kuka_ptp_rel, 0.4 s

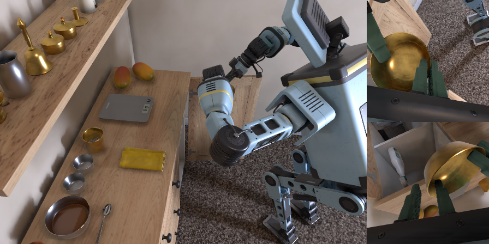R joints 134 -8 -82 90 -107 64 -117, 459 249 896, 28 59 -76, -69 67 27, 24. L joints 57 100 -6 130 128 -69 95, 383 300 887, 11 -53 -84, -84 40 -36, 4. Torso joints 232. Camera -258 1027 1687, 56 -43 -71, -61 -79 0

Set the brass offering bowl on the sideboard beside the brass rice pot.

R: PTP_REL {A1 2.56, A2 3.36, A3 2.92, A4 4.89, A5 2.64, A6 2.95, A7 1.39}
L: PTP_REL {A1 0.16, A2 0.03, A3 -0.19, A4 -0.01, A5 0.03, A6 0.01, A7 -0.06}
L: GRIP(0.0)
